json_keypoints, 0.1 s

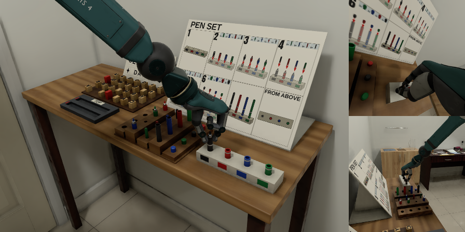R 658 -201 865, 0 0 -100, 94 -34 0, 1, tips 17 35 124, 17 58 126, 6 45 62. Camera 322 -692 1257, 39 78 -48, 88 -48 -7
{"arm": {"points": [658.2, -201.1, 985.4, 648.1, -197.8, 865.4, 668.0, -205.0, 865.4], "thumb": [17.0, 35.1, 124.2], "index": [17.4, 57.5, 125.8], "middle": [6.3, 45.0, 62.4]}}

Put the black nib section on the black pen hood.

{"arm": {"points": [658.3, -201.2, 988.3, 648.7, -198.0, 868.3, 667.5, -204.7, 868.3], "thumb": [17.6, 49.1, 119.3], "index": [18.8, 43.4, 120.4], "middle": [6.3, 45.0, 63.1]}}
